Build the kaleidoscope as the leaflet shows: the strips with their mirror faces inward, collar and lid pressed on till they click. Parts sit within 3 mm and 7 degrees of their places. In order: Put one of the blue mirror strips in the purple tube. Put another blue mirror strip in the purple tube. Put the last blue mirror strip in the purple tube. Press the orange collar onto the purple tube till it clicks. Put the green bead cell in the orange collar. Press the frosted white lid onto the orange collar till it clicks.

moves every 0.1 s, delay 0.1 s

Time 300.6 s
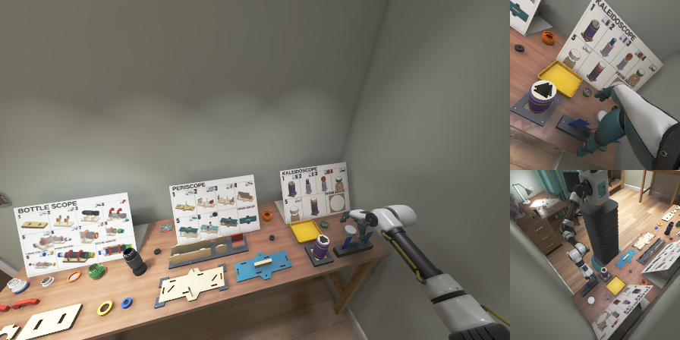C532 R604654368500600500478500598096t515488623i524605624m506606625r490540566l478539560e603609265

hold
R500507500t500510501i500486501m500489500
R501515500500499499500t500512501i500485501m500488500
R500522500t500513501i500487500m500488500
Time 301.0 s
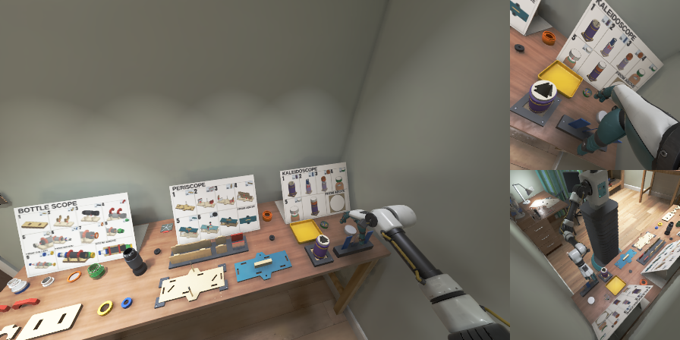C532 R604655369500600500478500598091t515493624i524598626m506601625r490540566l478539560e603609265

R500522501t500512500i500489500m500488500
R500519500t500513500i500488500m500488500
R500514499t500512500i500488500m500488500
R500506499t500512500i500489500m500488500
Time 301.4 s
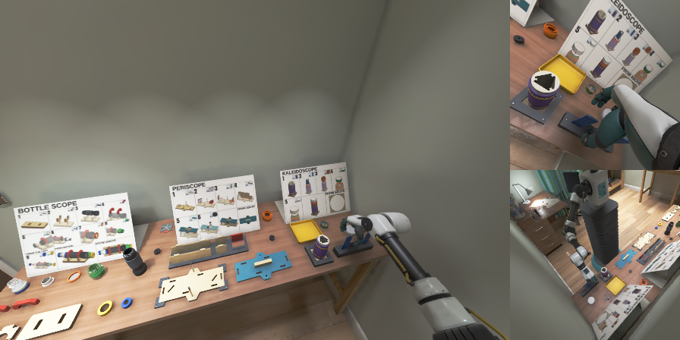C532 R604664369500600500477500597060t515509624i524582626m506585625r490540566l478539560e599613266

R499501499t500511500i500488500m500488500
Rt500510500i500488500m500488500
Rt500509500i500494500m500488500
Rt500509500i500495500m501495500
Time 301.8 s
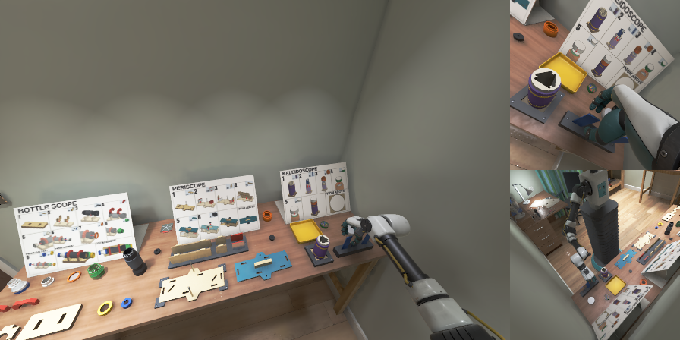C532 R604665369500600500477500597033t515521624i524568626m506571625r490540566l478539560e598614266

Rt500503500m501495500
Rt500504500m500498500
Rt500503499i500498499m500497499r500501499
Rt500503500i500496500m500496500
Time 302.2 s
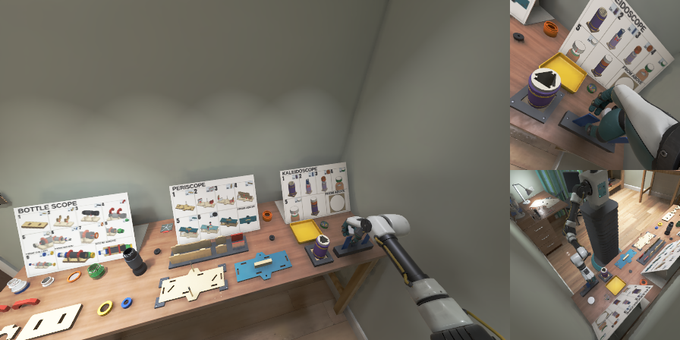C532 R604665369500600500477500597022t515527625i524564626m506565626r490540566l478539560e598614266

Rt500505500i500495500m500495500
hold
Rt500504500i500495500m500495500
Rt500505500i500495500m500495500
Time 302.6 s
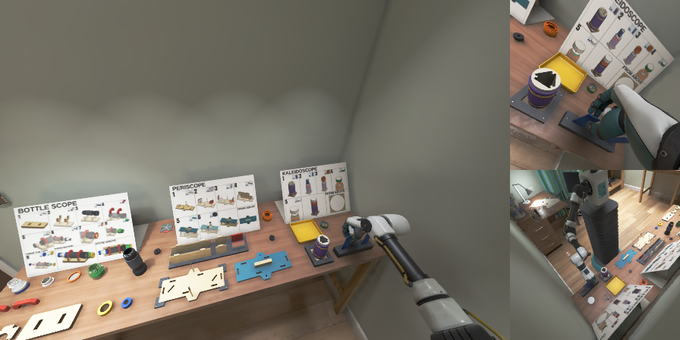C532 R604665369500600500477500597012t515532624i524560625m506560625r490541566l478539560e598614266

Ri500495500m500495500
Rt500505500i500494500m500494500
Rt500505500i500495500m500495500
Rt500503500
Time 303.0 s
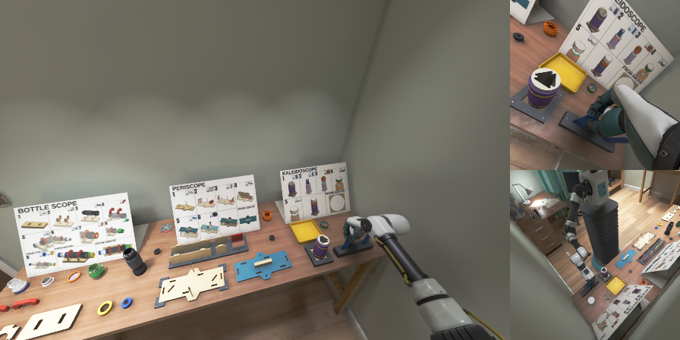C532 R604665369500600500477500597002t515536625i524554626m506554626r490541566l478539560e598614266

R499499499t501508497i499496498m499497498l501500499
Rt501516493i498493496m499494495r500500497l501500497
R499498499t502522490i497491495m499491494
R499487500r500500497
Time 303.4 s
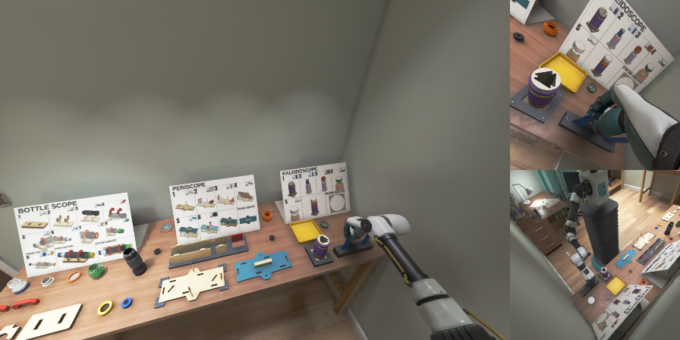C532 R604665369500600500477500597000t515538624i524552625m506553625r490541564l479539558e598614266

R498473500t502520492i497490496m499490495r500500497l501501497
R497463503
R495460505r500500497
R487454511501500498500r500501497l500500498
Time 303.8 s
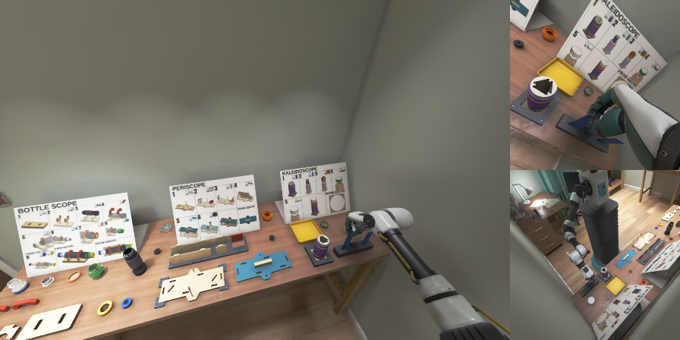C532 R604656369501600500477500597000t515539624i523553625m505552625r490540561l479540555e601611266

R478448515501500496500
R461445514503500492500r500501497l500500498
R448449508504499490500
R437462496505499488500
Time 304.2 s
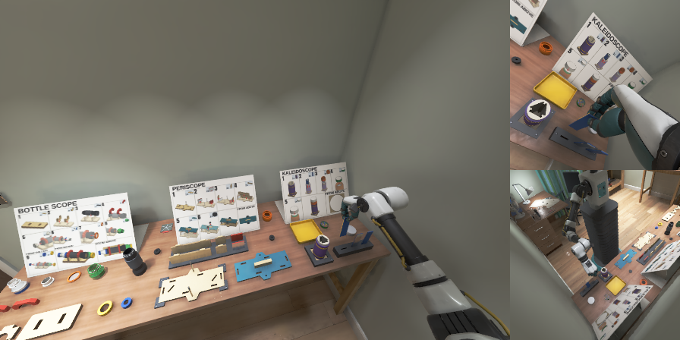C532 R595638374507600503477499597000t515539624i523553625m505552625r490541558l479540553e599610272

R434475487505499487500r500501499l500501499
R440492477505500487500
R451502471505500489500
R470509470503500492500
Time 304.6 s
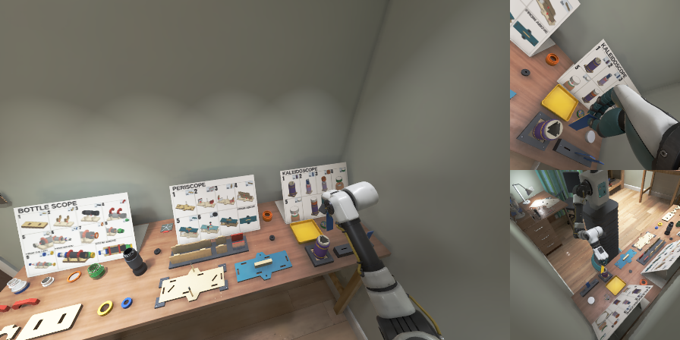C532 R573630370523597510476496597000t515539624i523553625m505552625r490542557l478541551e580623276

R485510475502500495500
R496507485501500497500
hold
hold
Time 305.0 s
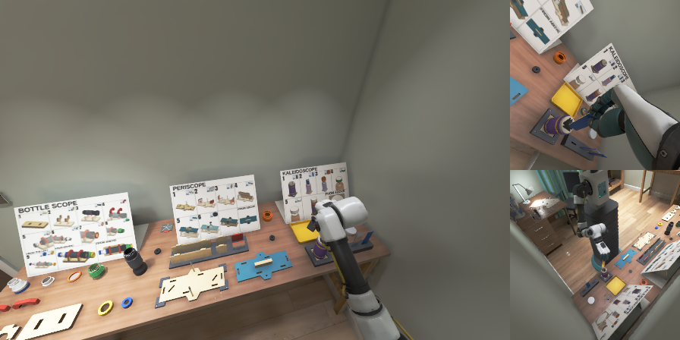C532 R568633362529595513476494597000t515539624i523553625m505552625r490542557l478541551e571632268

hold
hold
R499498499
R499500499500498500500
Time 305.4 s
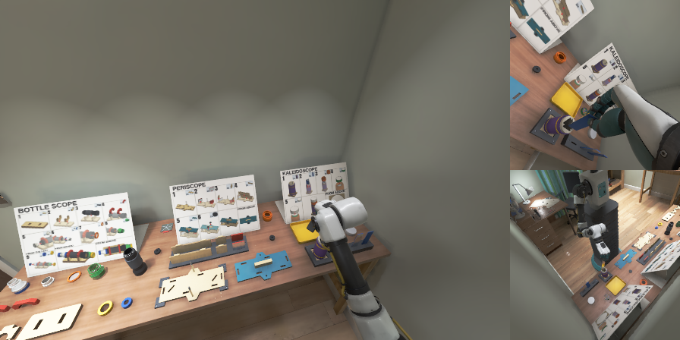C532 R568633362529595512476495597000t515539624i523553625m505552625r490542557l478541551e570632268

R499504498500496500500
R498507497500494500500
R498508497500492500500
R499506495501492500500
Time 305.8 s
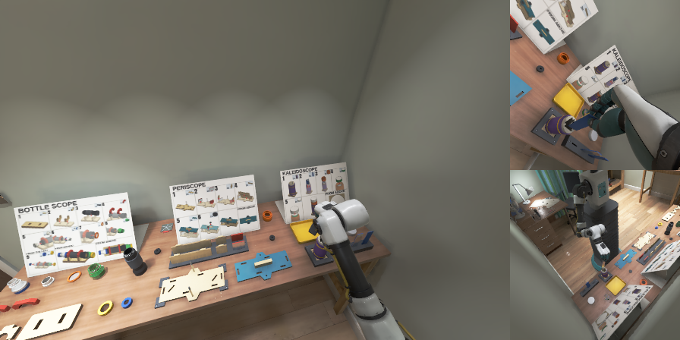C532 R568636362528595514471495595000t515539624i523553625m505552625r490542557l478541551e572632266

R501503492501493500500
R499501490500495500500
R494499492
R491499496500501501500
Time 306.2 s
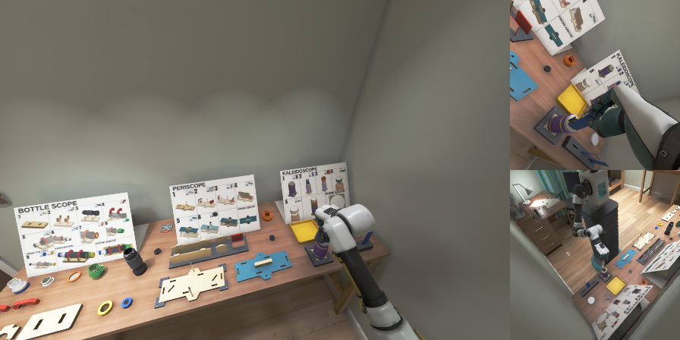C532 R568637359527595517463494593000t515539624i523553625m505552625r490542557l478541551e579630262

R492499500500507501500t501519493i498489496m500491496r499501499l500501499
R498498503499512504500
R506497505497515508500
R513497506497514512500
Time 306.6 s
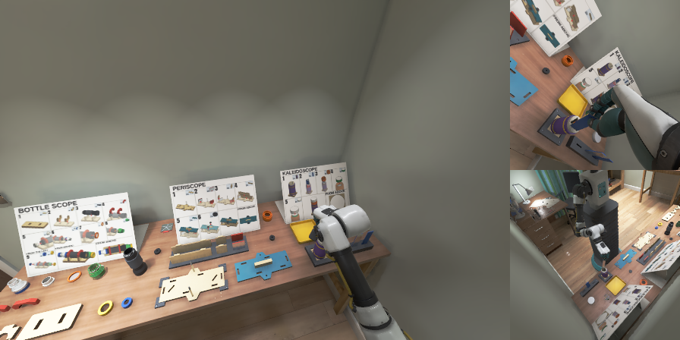C532 R566637359525596514472494596000t515539624i523552626m505552625r490543556l478542551e574633263

R519497506497510515500
R519499504497505515500
R516500503498501514500
R510501502498499511500
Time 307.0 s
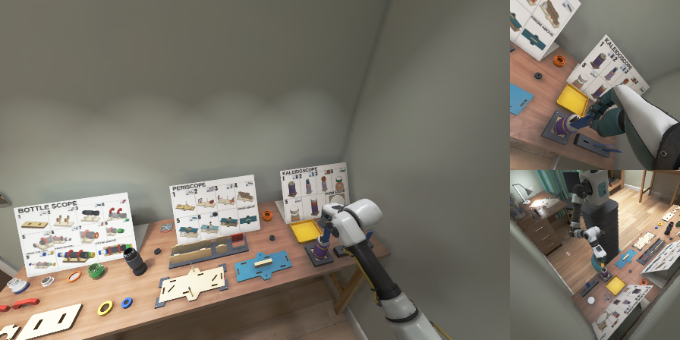C532 R572637361509599507484494599000t514538624i523552625m506553625r490543556l478542551e587625263

R506501502499497507500
R503502502499497504500
R501501501500497502500
hold
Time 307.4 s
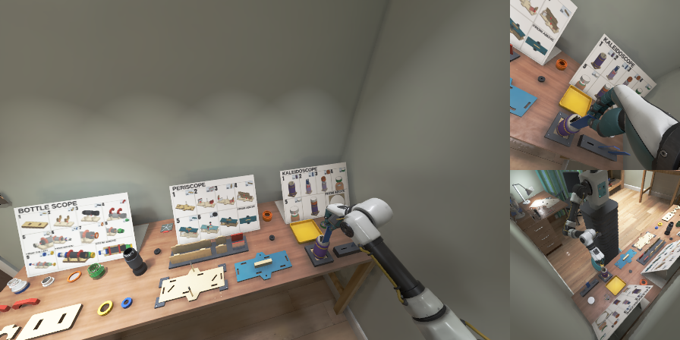C532 R574638362500600506482494598000t514538624i523552625m506552625r490543556l478542551e598617261

hold
hold
R499504500500499500500
R499510501500498500500
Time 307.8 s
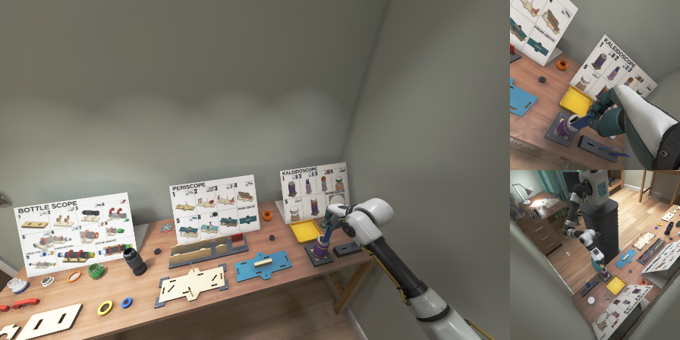C532 R574638362499600506481494598000t514538624i523552625m506552625r490543556l478542551e599616261

R500519501500496500500
R500525501500496500500
R499530500
R499532499
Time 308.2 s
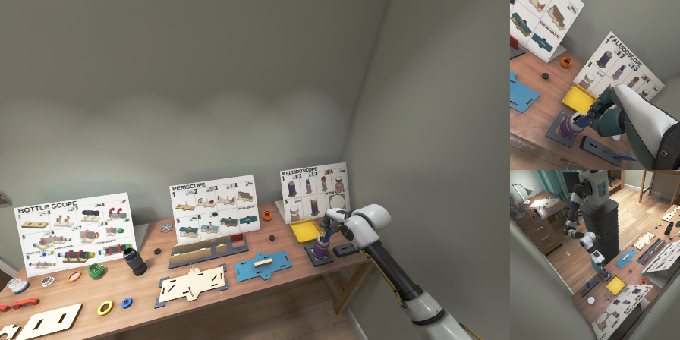C532 R575646362499600506476494597000t514538624i523552625m506552625r490543556l478542551e597618260

R499531499
R500528499
R499521500
R499514500
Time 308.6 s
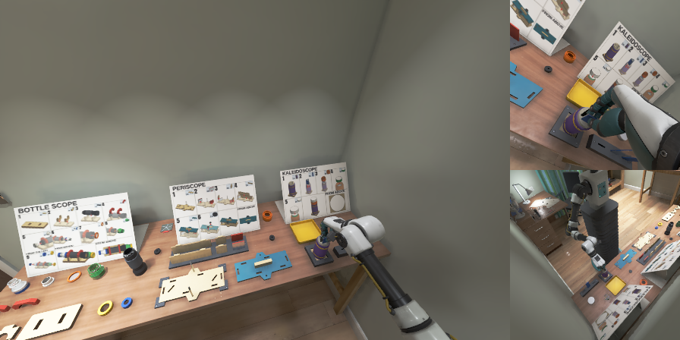C532 R575658362499600506476494597000t514538624i523552625m506552625r490543556l478542551e592623258

hold
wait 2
Rt502515494i498492496m500493496
R498497499t500505498i499497499m500498499
Rt500499500i500501500m500501500
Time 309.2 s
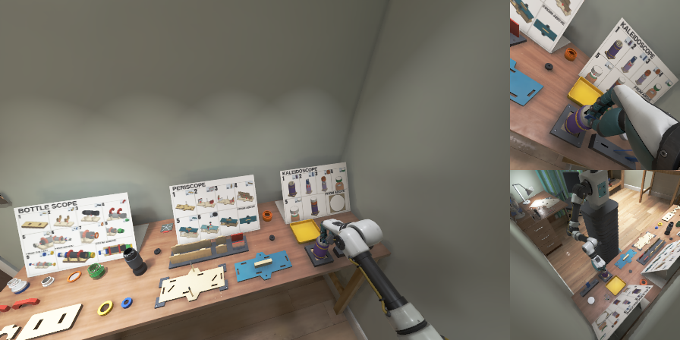C532 R575661362499600506476494597000t514538624i523552625m506553625r490543556l478542551e590625257

R499495499t500497500i500503500m500503500
R500487500t500495500i500506500m500505500
R502478500t500491500i501510500m500510500r500498504l500498504
R510477503t501494500i500509500m500508500r500499504l500499503
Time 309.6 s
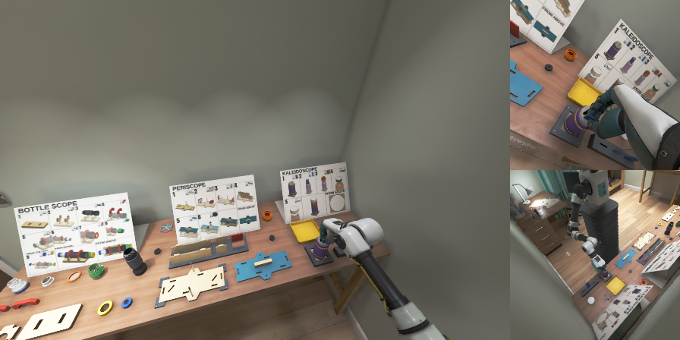C532 R575658362499600506476494597007t514534624i523556625m506557625r490543556l478542551e590624257

R522482505499500499500t501498500i500505500r500498507l501498506
R539488509498500499500
R552492511t500501500r500500504l500500503
R562496514498501500500r500500502l500500502
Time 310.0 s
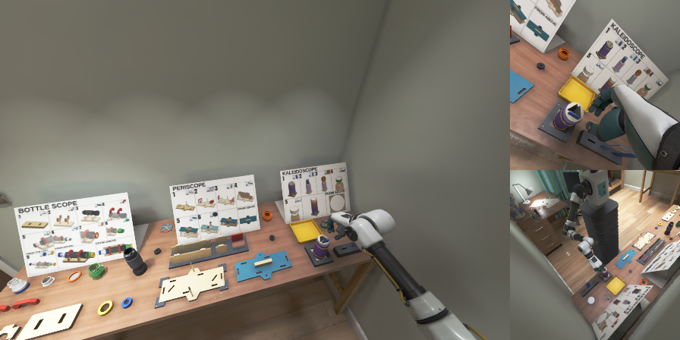C532 R585652365500600504476496597018t515530624i523563625m506563625r490541563l478539557e598617260

R564500514498501500500r500500502
R563505515497501500500
R558511514r500500502l501500501
R540519510498500499500
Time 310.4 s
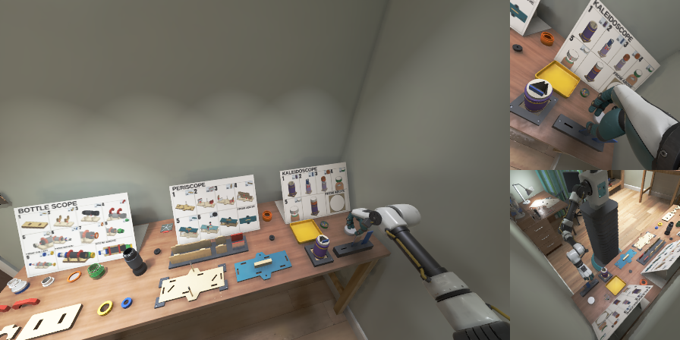C532 R609653370499600501477499597018t515530624i523563625m506563625r490541565l478540558e604607265

R523525505
R507525500l500499501
R502521498
R499512497
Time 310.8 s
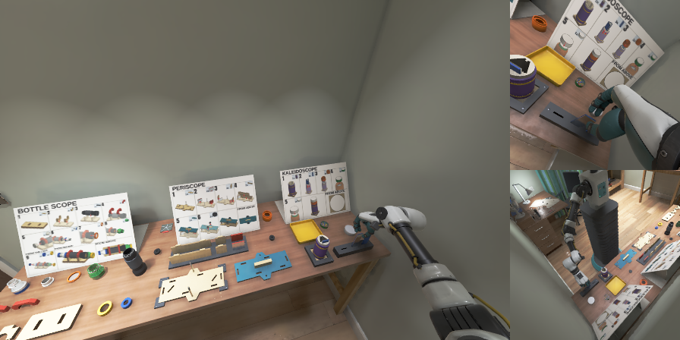C532 R618662372500600500477500597018t515530624i523563625m506563625r490541566l479539559e600608273

hold
R499499499
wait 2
Rt500504500i500495500m501495500
hold
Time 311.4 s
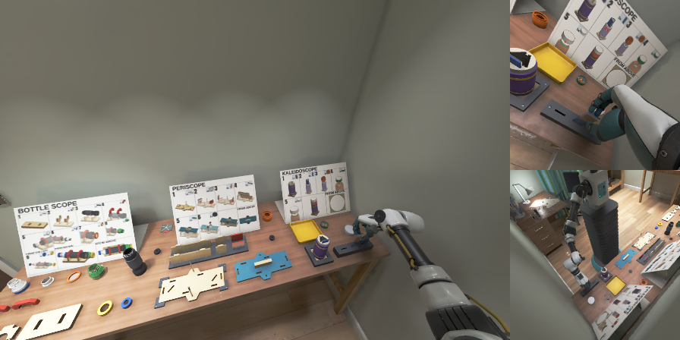C532 R618665371500600500477500597018t515530624i523563625m506563625r490541566l478539560e599610273

Rt500504500i500494500m500495500
Rt500504500i500494500m500494500
Rt500504500i500494500m500495500
Rt500504500i500494500m500495500
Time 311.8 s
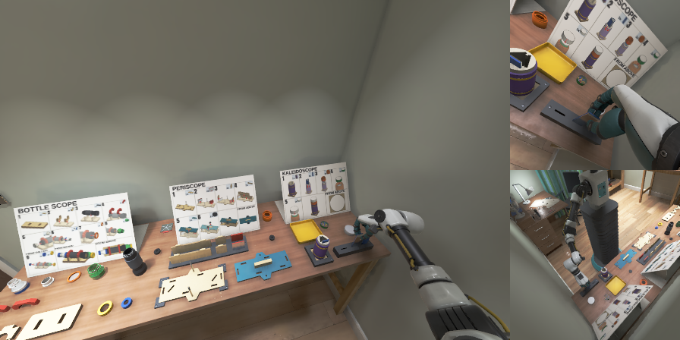C532 R618665372500600500477500597007t515535624i524557626m506557626r490541566l478539560e599610273

Rt500504500m500495499
Rt500504499i499497499m500498499
R499498499t501512496i498494497m499495497r500500498l501501498
Rt502519492i498491495m499492495r500500497
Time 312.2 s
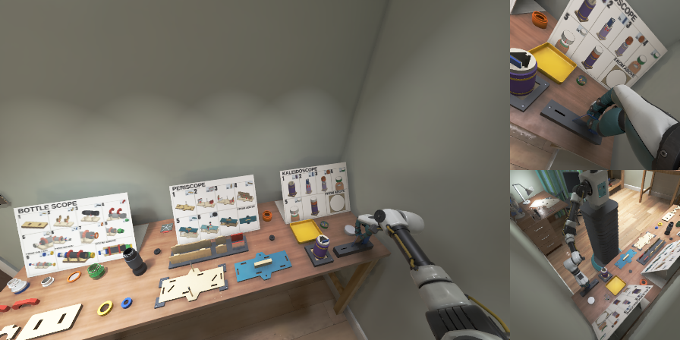C532 R618665372500600500477500597001t515537625i524553626m507553626r490541566l478539560e599610273

R499491499t503521491i498489495m499491495l501501497
R499479499i497488495m499490495r500500497l501500497
R498470501t502520492i497489496r500500497
R496470505l500500498
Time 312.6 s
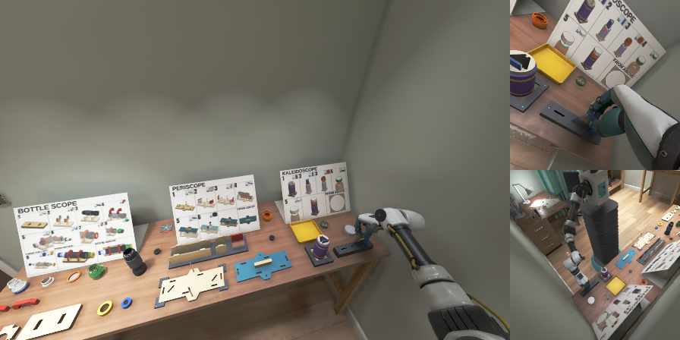C532 R618662372500600500477500597000t515539624i524552625m506553625r490541563l479540557e600609272

R491471512500498500500r500500497l500500498
R486469521501494498500
R476464523502487496500r500501497l500501498
R464458518503478494500
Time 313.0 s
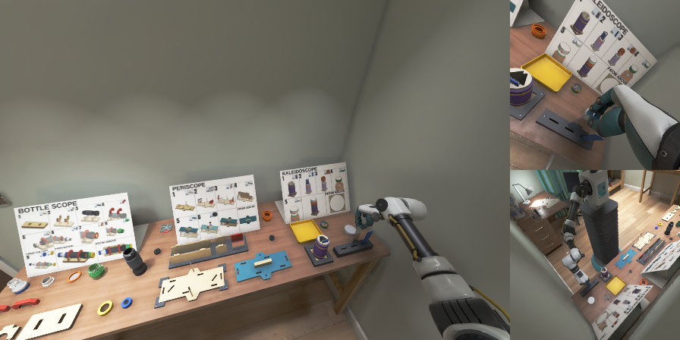C532 R616652376501600500474500597000t515539624i524552626m506553625r490540560l479540554e600606277

R452455504505471493500
R444456490506468493500r500501498l500501498
R441462476507468493500
R441467467508467494500
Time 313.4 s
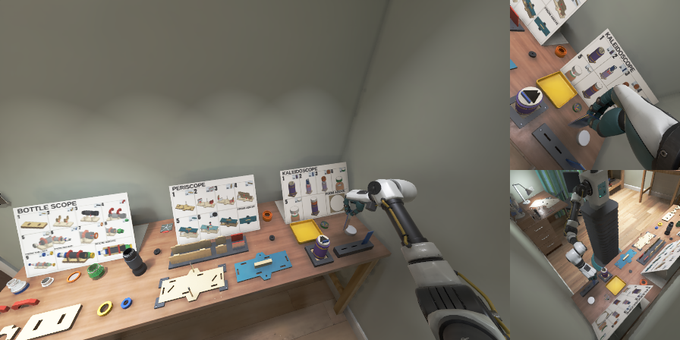C532 R598635378509599509440498580000t515539624i524552626m506553625r490542557l478541552e599605278

R443475461508466495500i497489495r500501499
R448484460508466497500
R456496463508468498500
R467507469507473499500
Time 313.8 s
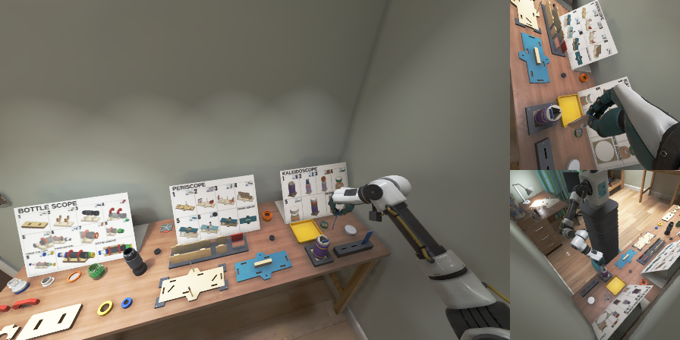C532 R580627368510597522415497552000t515539624i524552625m506553625r490543556l478541551e606602271

R479515479505481500500
R490519489
R496516495
R499509499
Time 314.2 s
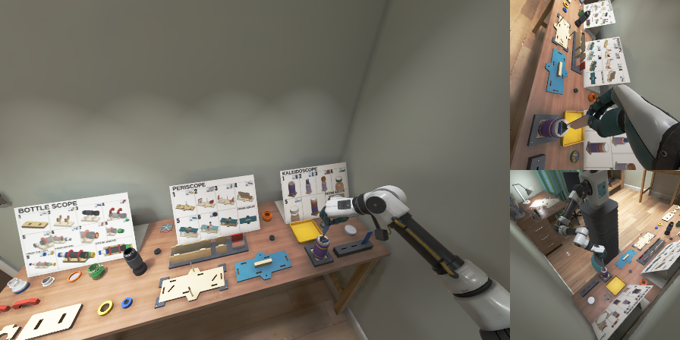C532 R571631360504595532404495527000t515539624i524551625m506553625r490543556l478541551e611599265

hold
hold
hold
R498502498502501500500
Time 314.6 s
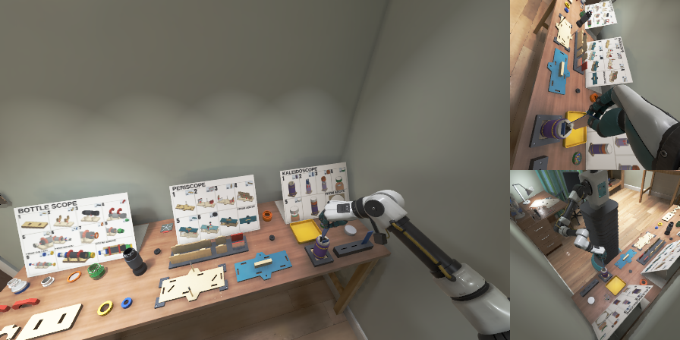C532 R571634359504595531404495527000t515539624i524551625m506553625r490543556l478541551e610600264

R496506497503503499500
R496508497503506499500
R495507498502507499500
R493504500501507500500
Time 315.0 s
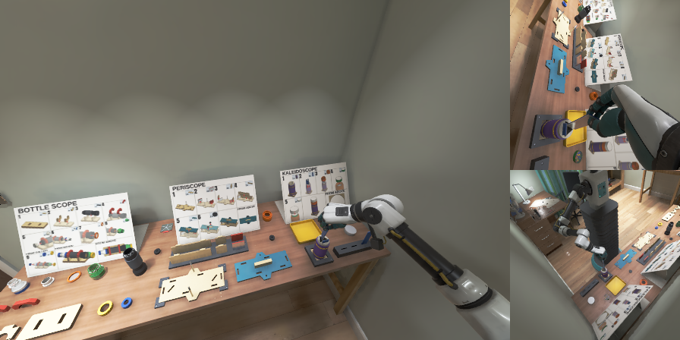C532 R570636359506594534405495532000t515539624i524551625m506553625r490543556l478541551e611600262

R489502501500506500500
R490499498
R492499494
R498498493499496500500
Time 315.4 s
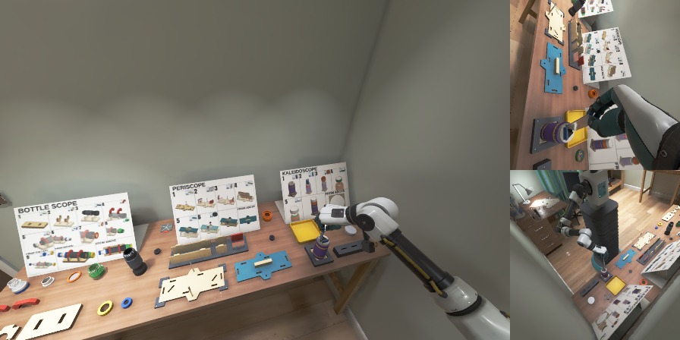C532 R567637358508594534408495538000t515539624i524551625m506553625r490543556l478541551e608605260

R501498496498490501500
R505497504494486502500
R506497511490485503500
R505497517485488504500t504521492i496488495
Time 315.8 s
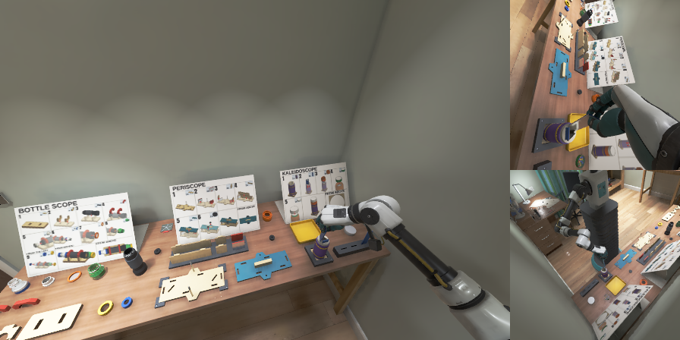C532 R568637358503595530404495526000t515539624i524551625m506553625r490543556l478541551e609603262

R503498519483493504500
R502499517485497503500
R501501513488500502500
R502502508492502501500
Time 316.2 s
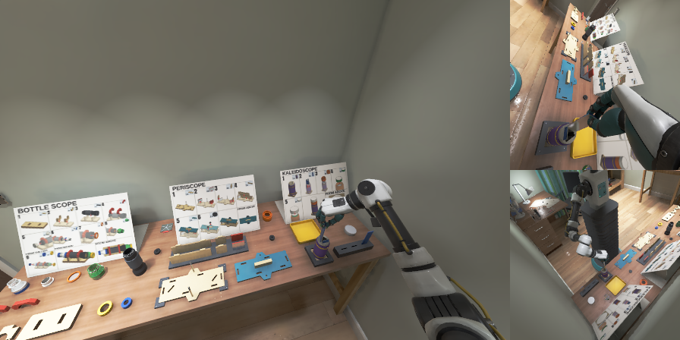C532 R570637363496599511402494519000t515539624i524553626m506552625r490543556l478541551e596609278

R502503504495504500500
hold
R500500500499502499500
hold
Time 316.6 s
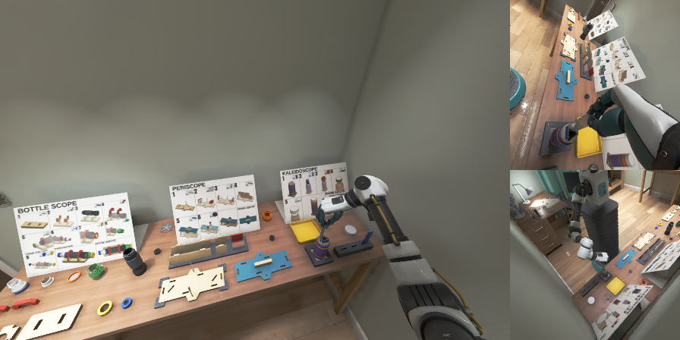C532 R570638365495600505403494522000t515539624i524552626m506552625r490543556l478541551e591610284

hold
hold
R500502499501502500500
R501508500501503500500
R502518499500504500500
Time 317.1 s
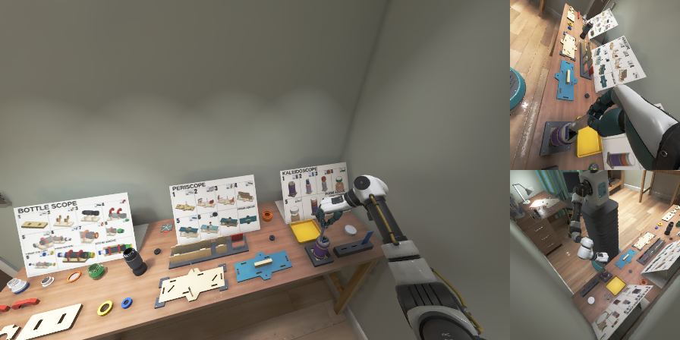C532 R570639365496600505403495523000t515539624i524552626m506552625r490543556l478541551e591610284

R501525499500504500500t502520491
R500531499
R498532499
R499531499
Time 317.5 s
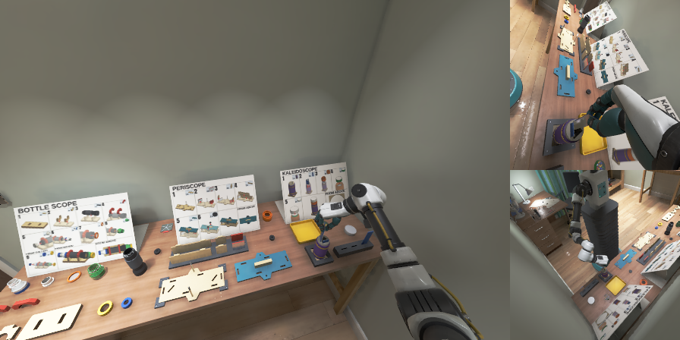C532 R571648366495600505404494528000t515539624i524552626m506552625r490543556l478541551e589613282

R499529499
R500521499
R499513499
hold
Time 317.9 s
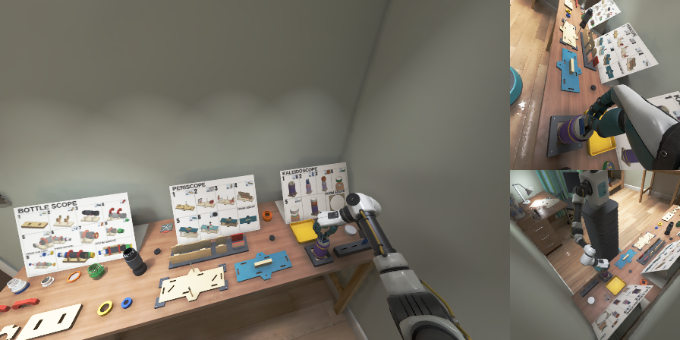C532 R571659366496600505404494528000t515539624i524552626m506552625r490543556l478541551e586616281

R499501499
hold
hold
hold
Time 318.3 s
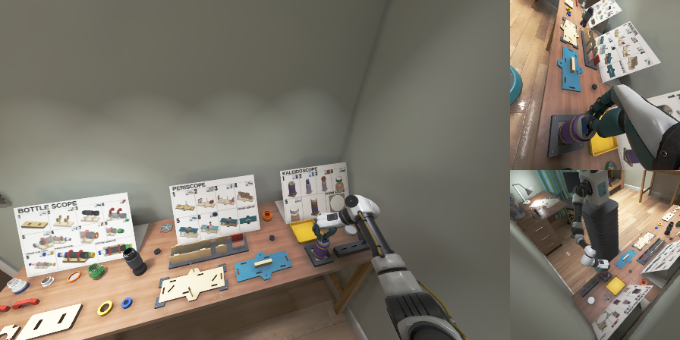C532 R571661366496600505404494528000t515539624i524552626m506552625r490543556l478541551e585616281

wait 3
R500497499
Ri497487494m500491496
hold
R499498498
hold
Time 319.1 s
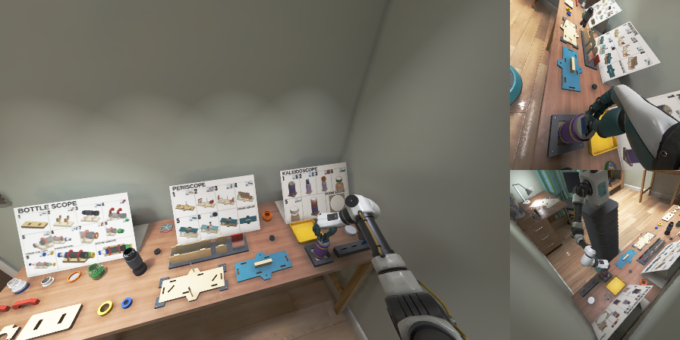C532 R571660366496600505404494528000t515538624i525551625m507552625r490543556l478541551e585616281

Rt501511497i497494498m499496498
R499498499t500501500i499500500m499500500
R499497499t500498500i500502500m500502500
Rt500496500i501506501m500504500
